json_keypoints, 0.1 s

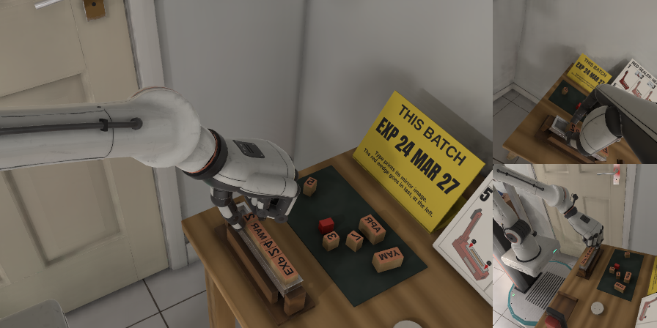R 500 82 847, 0 0 -100, 100 0 0, 7, tips 21 46 176, 22 84 178, 10 64 89, -15 61 79, -31 59 72. Base. Camera 228 -416 1528, 33 63 -71, 88 -47 0
{"arm": {"points": [499.9, 82.5, 967.3, 486.0, 82.1, 847.3, 513.0, 82.1, 847.3], "thumb": [21.5, 46.1, 176.4], "index": [22.3, 84.3, 178.1], "middle": [9.7, 64.4, 89.1], "ring": [-14.7, 61.1, 79.0], "little": [-31.1, 59.5, 71.8]}, "base": [0.0, 0.0, 0.000]}

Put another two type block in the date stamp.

{"arm": {"points": [500.0, 82.0, 965.3, 489.7, 81.6, 845.4, 509.7, 81.6, 845.3], "thumb": [22.4, 56.8, 173.7], "index": [24.1, 74.0, 175.3], "middle": [9.6, 63.6, 89.8], "ring": [-15.1, 61.6, 78.6], "little": [-30.4, 59.4, 71.8]}, "base": [0.3, 0.0, 0.000]}
